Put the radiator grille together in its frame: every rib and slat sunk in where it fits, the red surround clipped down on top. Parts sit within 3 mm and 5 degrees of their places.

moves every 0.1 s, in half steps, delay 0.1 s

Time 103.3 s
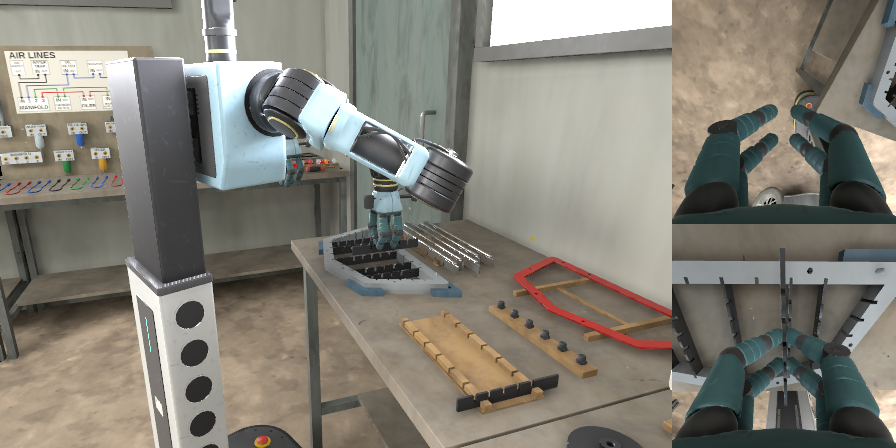C516 R528594530500600499532499405000t519494630i519507631m481508631r481494631e544540456 L463573621500600500562500421012t519514631i519486631m481486631r481514631e386512617

R447504609502500499500
R453512592
R469524562502498499500
R484534531
R494528509
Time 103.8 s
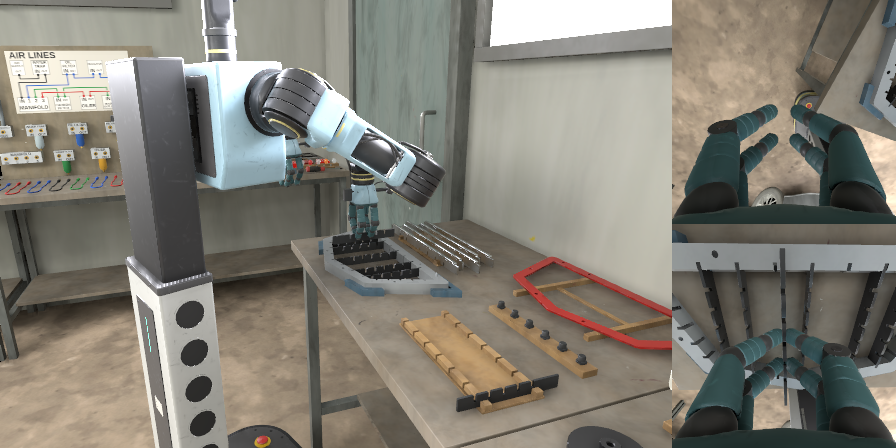C516 R517596553501600498532498405000t519494630i519507631m481508631r481494631e538544480 L463573621500600500562500421012t519514631i519486631m481486631r481514631e386512617

hold
hold
hold
hold
hold
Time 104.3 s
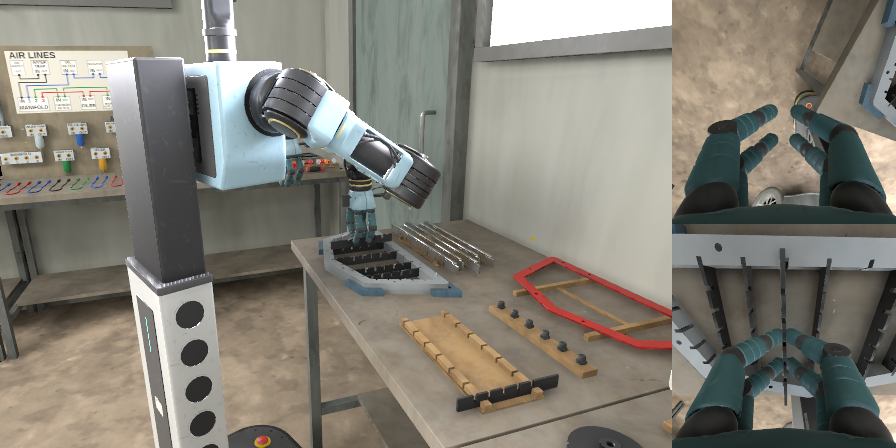C516 R516599554501600499533499406000t519494630i519507631m481508631r481494631e537545481 L463573621500600500562500421012t519514631i519486631m481486631r481514631e386512617

hold
R501498494
hold
hold
hold
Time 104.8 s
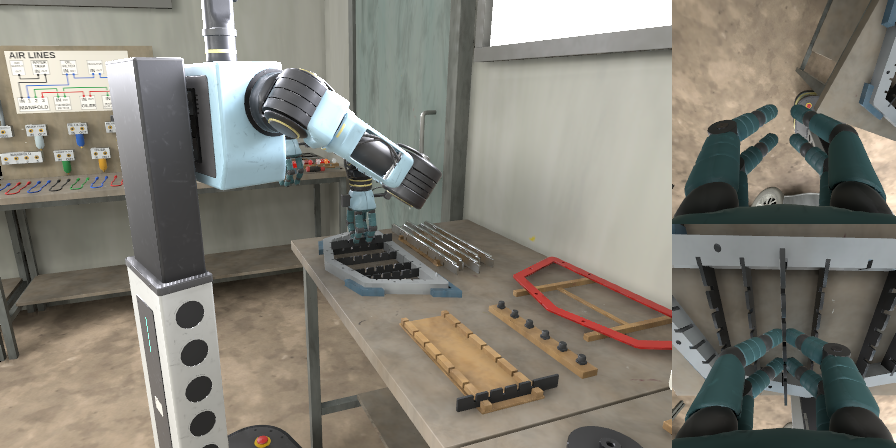C516 R516599554501600499533499406000t519494630i519507631m481508631r481494631e537545481 L463573621500600500562500421012t519514631i519486631m481486631r481514631e386512617

R500504498501504496500
R500510498502508492500
R500514498
R500514498501504496500
R497510497
R495506495
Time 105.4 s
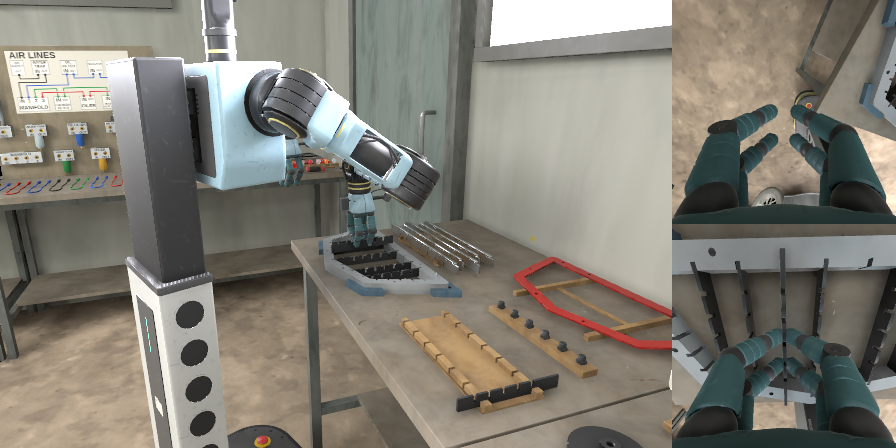C516 R517601554504600500529499404000t519494630i519507631m481508631r481494631e537546481 L463573621500600500562500421012t519514631i519486631m481486631r481514631e386512617

R497508495499500504500
R500510498498500508500
R500508498
hold
hold
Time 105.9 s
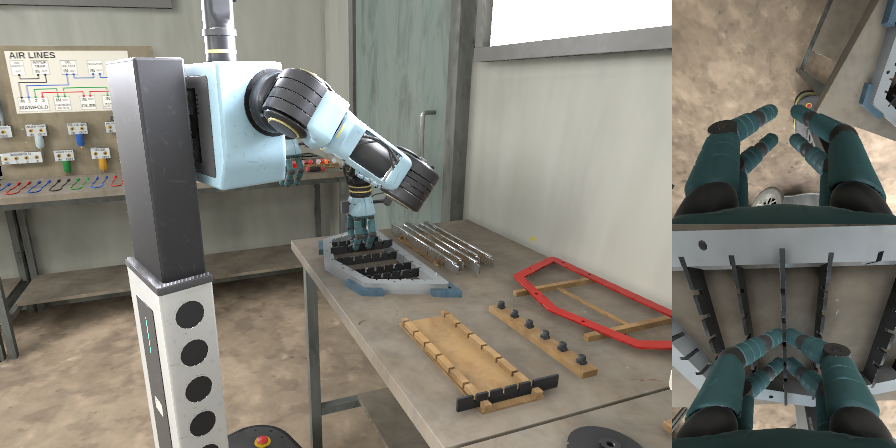C516 R516604554501600499529498404000t519494630i519507631m481508631r481494631e536547481 L463573621500600500562500421012t519514631i519486631m481486631r481514631e386512617

hold
R500506498
R500516498
R500522498
R500520498
R500512498
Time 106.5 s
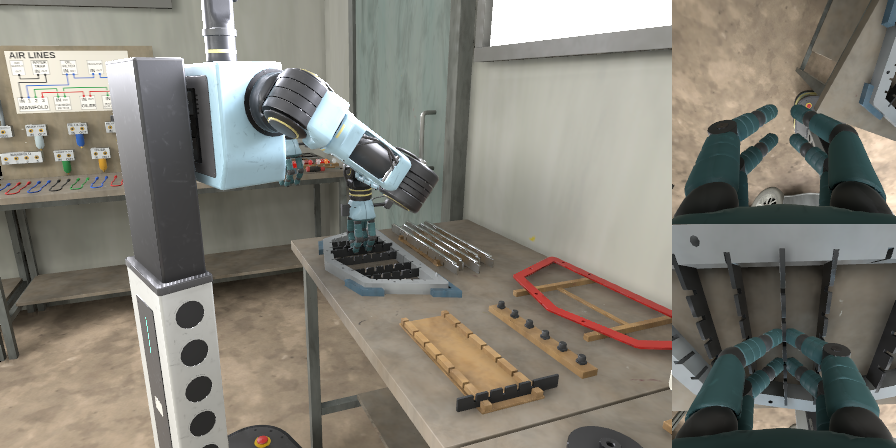C516 R516606554501600499529498404000t519494630i519507631m481508631r481494631e536547481 L463573621500600500562500421012t519514631i519486631m481486631r481514631e386512617

hold
Rt500519490m500469479r500529480
R501500496
hold
Rt500515492i500475484m500476485r500523486
R500500498t500505498i500491496m500491496r500508496
Rt500499500i500501500m500501500r500499500
Rt500497500i500503500m500503500r500497500
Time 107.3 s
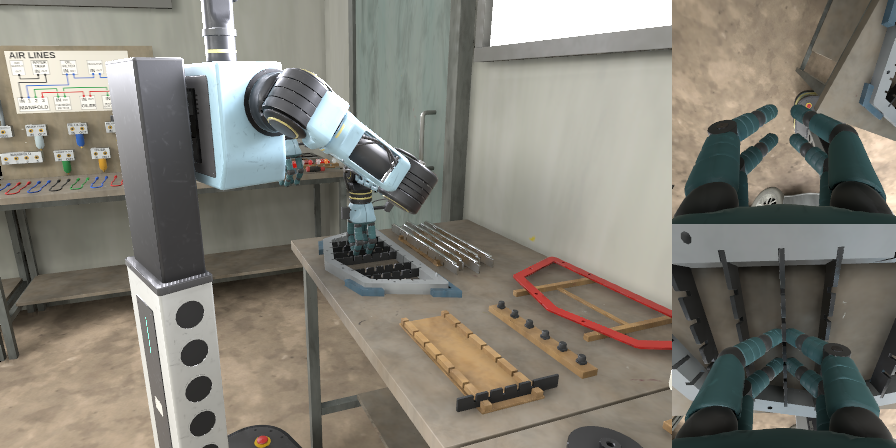C516 R516608554501600499529498404000t519493631i519508631m481508631r481493631e535548481 L463573621500600500562500421012t519514631i519486631m481486631r481514631e386512617

Rt500495500i500505500m500505500r500495500
Rt500494500i500506500m500506500r500493500
Rm500504500
Rr500497500
R499494498i500501499
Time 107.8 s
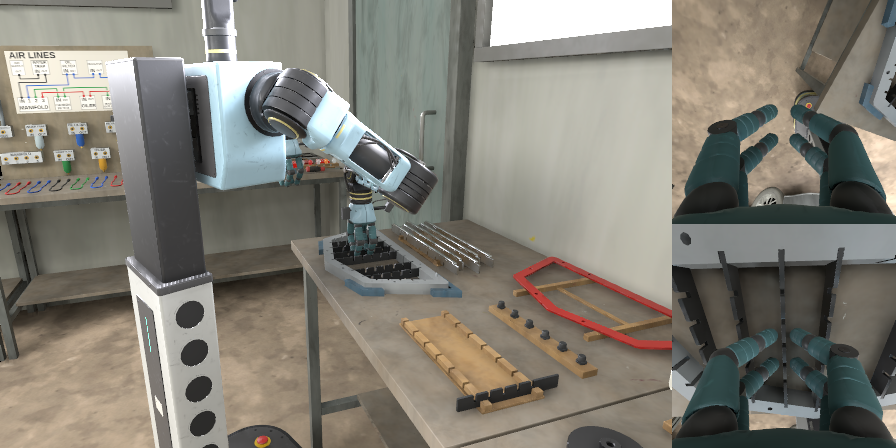C516 R516608554501600499529498404013t519486631i519514632m481515631r481486631e535548481 L463573621500600500562500421012t519514631i519486631m481486631r481514631e386512617

R499474498
R501448494500502500500
R510432476500514500500
R520432451500528500500
R536452420500546500500
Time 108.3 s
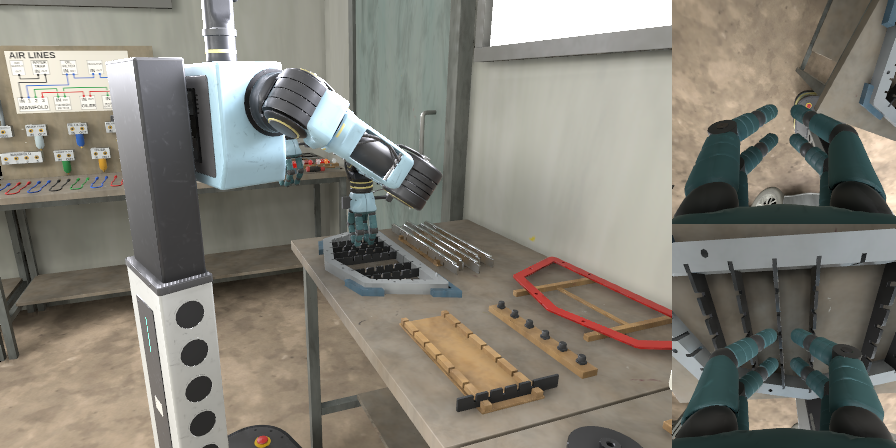C516 R517599552501600499524499403013t519485631i519515631m481515631r481485631e537546480 L463573621500600500562500421012t519514631i519486631m481486631r481514631e386512617

R547474398498560501500
R553492383498570501500
R554498379498572501500
R554500377500572502500
R554500377498574501500
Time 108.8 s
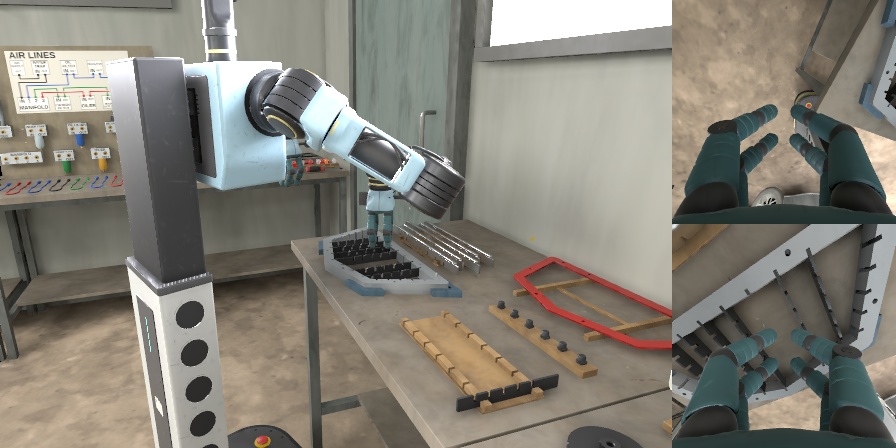C516 R528594529500600499476499403014t519485631i519515631m481515631r481485631e542543457 L463573621500600500562500421012t519514631i519486631m481486631r481514631e386512617

R554502379498574500500
R554502379498574500500
R552500377498574500500
R548500376500574502500
R544500377500572500500
